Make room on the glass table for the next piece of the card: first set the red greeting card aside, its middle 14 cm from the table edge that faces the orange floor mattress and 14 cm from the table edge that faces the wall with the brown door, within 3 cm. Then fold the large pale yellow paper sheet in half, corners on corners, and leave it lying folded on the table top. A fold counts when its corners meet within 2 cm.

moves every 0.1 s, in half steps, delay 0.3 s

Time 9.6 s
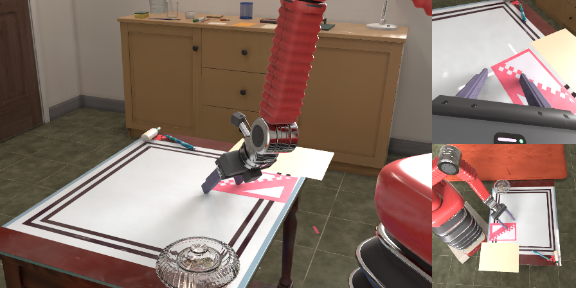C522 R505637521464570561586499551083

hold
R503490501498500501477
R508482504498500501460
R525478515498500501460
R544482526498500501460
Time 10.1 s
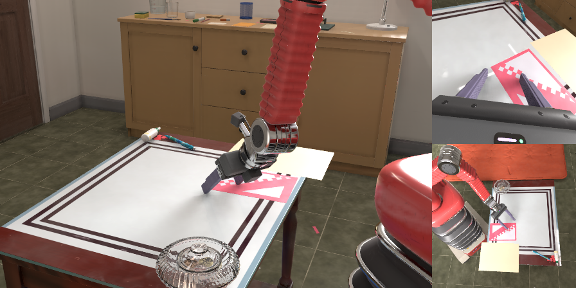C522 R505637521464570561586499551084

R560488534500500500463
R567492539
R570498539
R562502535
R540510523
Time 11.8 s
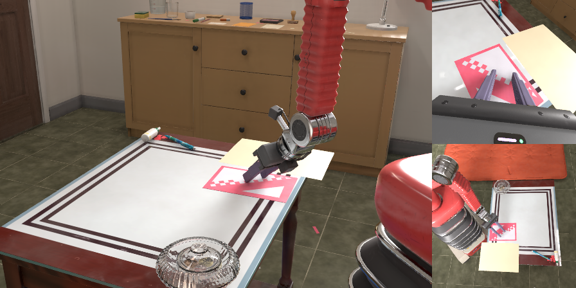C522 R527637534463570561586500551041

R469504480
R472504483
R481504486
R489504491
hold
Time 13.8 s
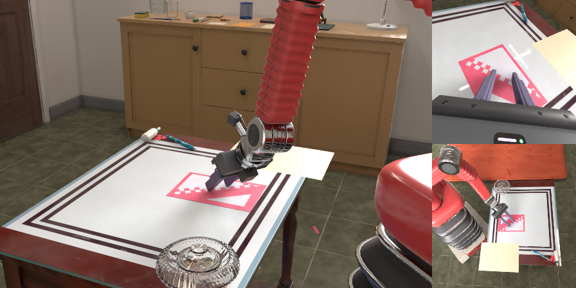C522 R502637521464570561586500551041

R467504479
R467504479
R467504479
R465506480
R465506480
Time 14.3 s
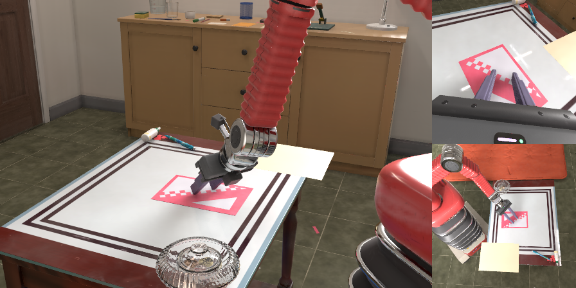C522 R493637516464570561586500551041

R465506480
R469506483
R473504485
R479504487
R487504492
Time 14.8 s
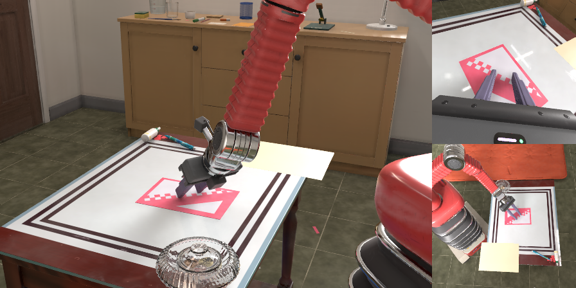C522 R484637512464570561586500551041

R494504495
hold
hold
R497504495
R493504493
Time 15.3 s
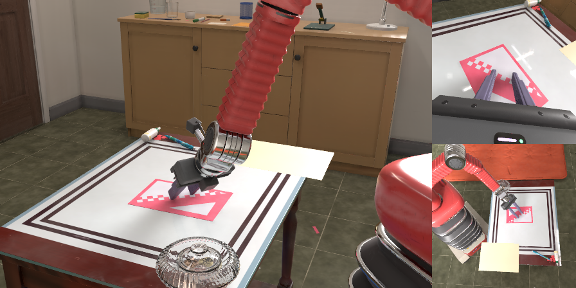C522 R481637510464570561586500551041

R482504488
R472502483
R464504479
R459504475
R460504474
R459504475
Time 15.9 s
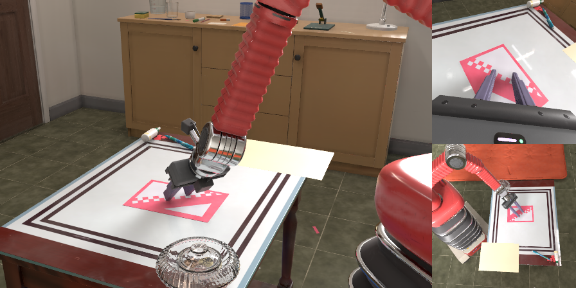C522 R477637508464570561586500551041

R459504475
R459504475
R459504475
R458502473
R458502473
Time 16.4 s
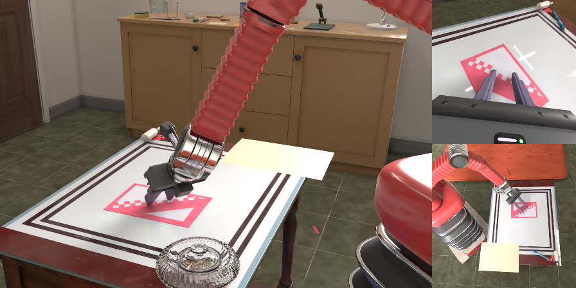C522 R467637502464570561586500551041

R457502476
R457502476
R459502475
R458502478
R461502478
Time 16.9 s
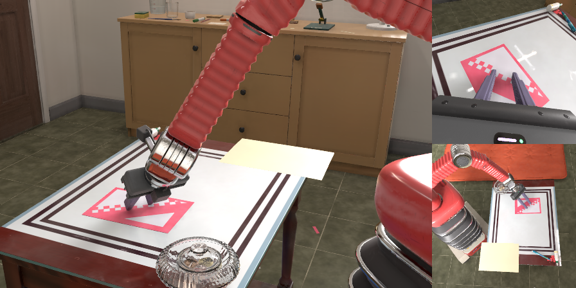C522 R456637496464571561586500551041

R458502478
R458502478
R458502478
R458502478
R456504474
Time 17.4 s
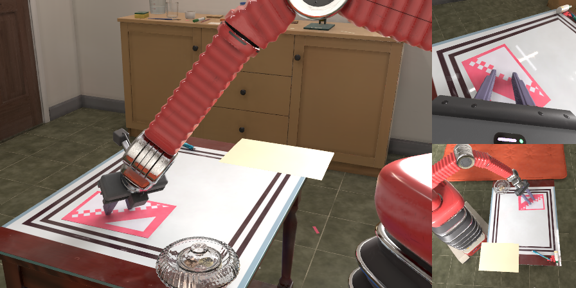C522 R445637491464571561586500551041

R459504472
R460504474
R459504475
R461504478
R467504479
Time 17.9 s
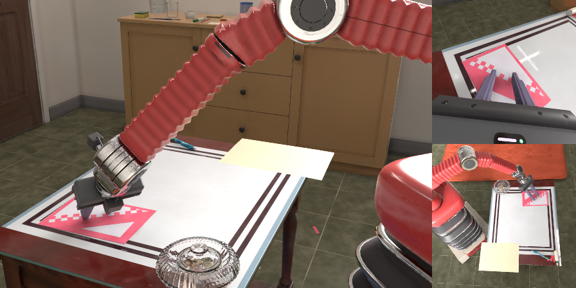C522 R434637485464571561586500551041

R478504486
R487504492
hold
hold
R499504498
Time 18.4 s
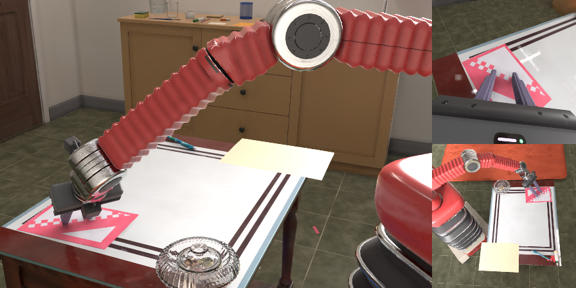C522 R425637480464570561586500551041

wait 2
R499496498
R500484500
R504460502
R513440508500504500506
R535446527500508500500
R556462547500512500512
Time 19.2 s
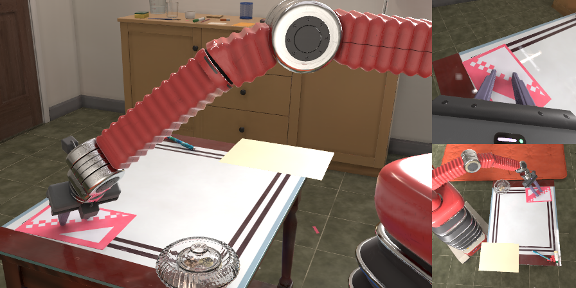C522 R424636479464571561586500551041

R571478558499516498500
R580488564499520498508
R588494569500520500500
R591494566500520500506
R592494564502520499500
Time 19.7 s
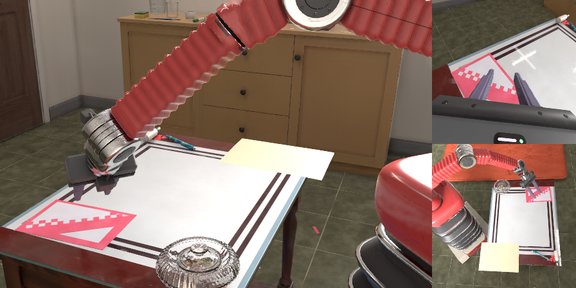C522 R435625488469571563590501544053

R590492562501520497507
R589492563499520498500
R588492566500520500507
R588492566502520499500
R590494565501520497506
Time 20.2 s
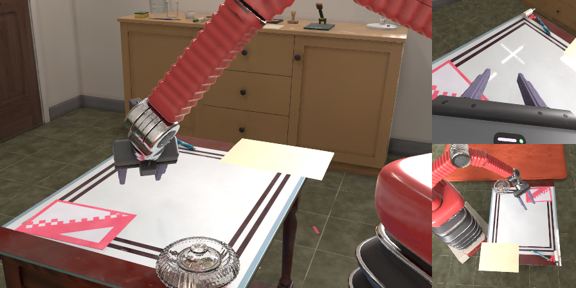C522 R460624506480571568596501527074

R590494565501520497500
R587492564500520500507
R586492562500520500500
R588494561502520499507
R589494563502520499500
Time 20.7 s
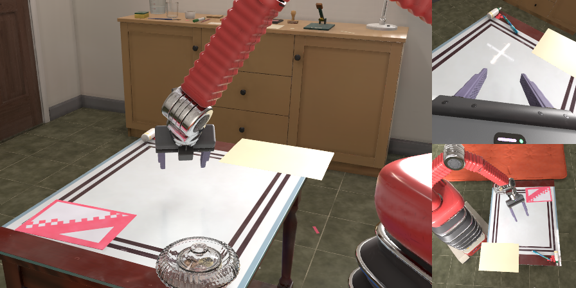C522 R484623524493571570600500509087

R590492565500520500507
R591492566499520498500
R591494566501520497506
R590494565502520499500
R589492563500520500507
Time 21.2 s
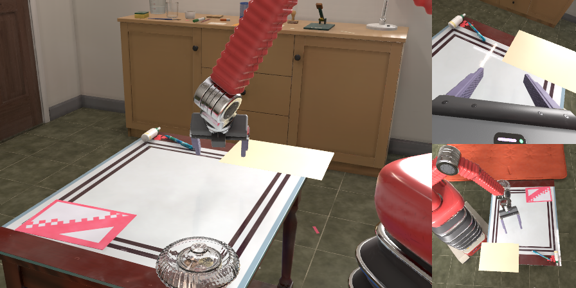C522 R508622542505571570600501491108

R589494563500520500500
R585494561502520499505
R579494555502518499500
R570494547502514499500
R549494532500510500500
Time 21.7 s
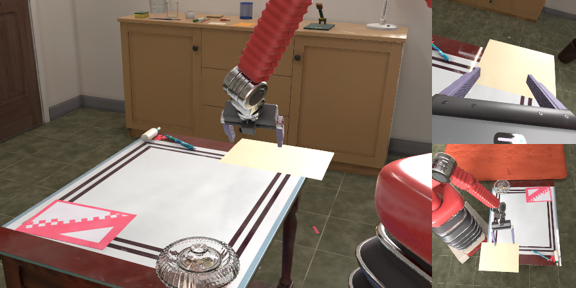C522 R532621560518571568596501473121

R524494518500506500500
R507496507
hold
R500496500
hold
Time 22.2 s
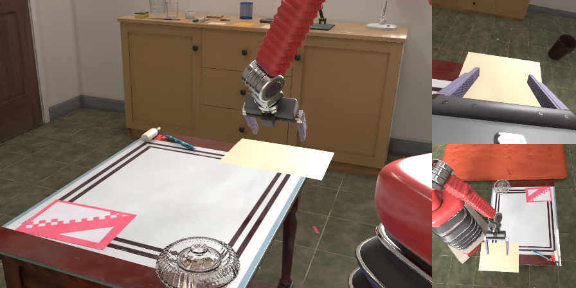C522 R548621571526571565593501462126

R500498500
R502508503
R503522508
R503542512
R503558515
R502554513
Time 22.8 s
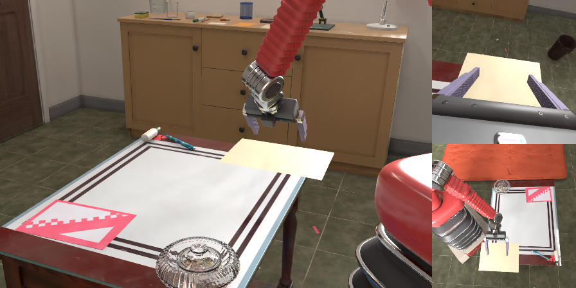C522 R548622571527571565592500462126

R498538508
R498524504
R498518501
R500510500
R501508497
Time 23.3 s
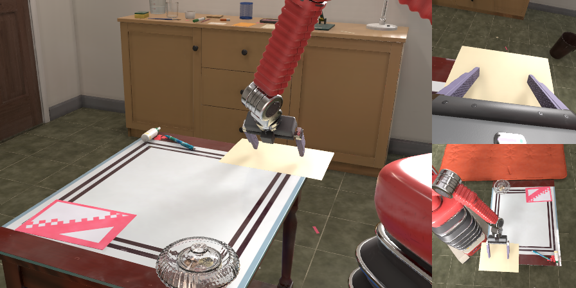C522 R548635575527571565592500462126

hold
hold
R501508497498500501490
R501508497498500501490
R501508497498498501490
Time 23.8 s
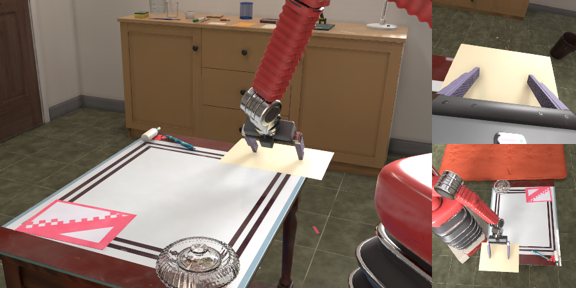C522 R548637575527570566592500462126

hold
R502508499497500502490
R502508499497500502490
R502508499498500501490
R502508499498500501490
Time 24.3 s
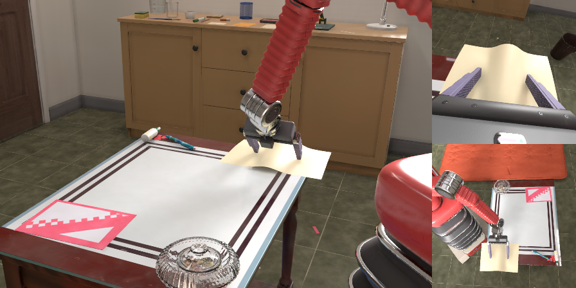C522 R548637575527570566593500462113

R502508499497500502490
R503508498497500502490
R503508498498500501490
R502508499498500501490
R502508499498500501490
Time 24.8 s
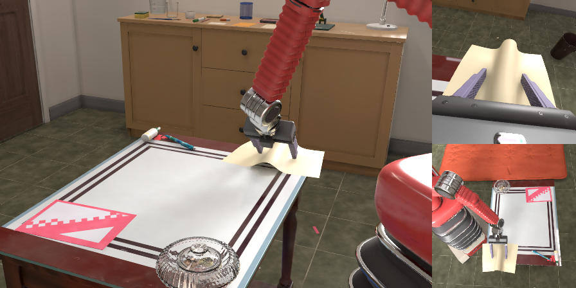C522 R548637575527570566593500462088

R502508499498500501490
R502508499498500501490
R502508499497500502490
R503508498497500502490
R503508498498500501490
